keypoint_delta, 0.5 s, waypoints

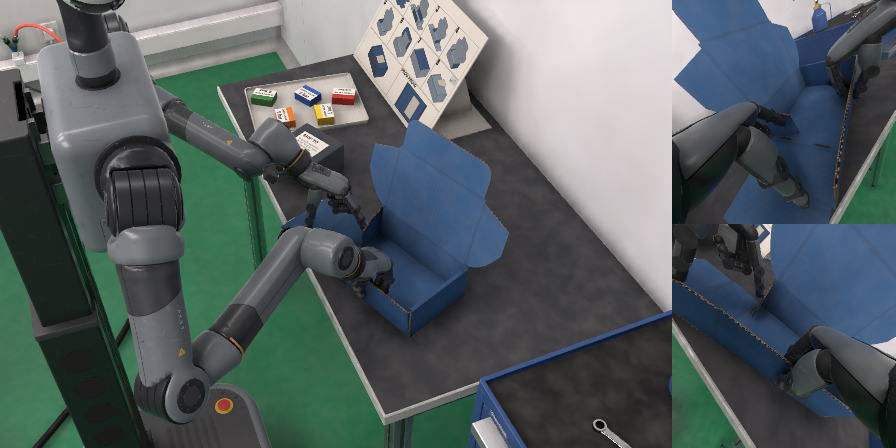R 33 1230 1062, 0 100 0, 72 0 69, 0, tips 17 39 124, 24 53 125, 6 53 125, -13 52 121. L -24 1220 1234, 13 95 -28, -99 15 6, 71, tips 17 13 122, 29 -104 124, 6 -44 75, -13 -40 67. Base. Camera 1271, -1 70 71, 100 2 0

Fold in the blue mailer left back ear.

R500503500499500499499501499t504520492i499489495m500496498r500496498 L531502479510503510501501511t500500500i500507502m500500500r500500500 B500500500
